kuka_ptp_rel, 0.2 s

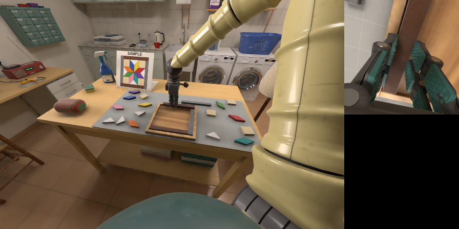R joints 150 22 12 110 -35 -48 -32, 695 -275 922, 1 0 -100, -84 55 -1, 23. Torso joints 505. Base. Head -22 41. Camera 128 -32 1361, 70 -28 -66, -38 -93 0

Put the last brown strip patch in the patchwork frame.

PTP_REL {A1 -0.38, A2 -0.14, A3 -0.06, A4 0.13, A5 -0.11, A6 0.52, A7 0.15}
GRIP(18.0)
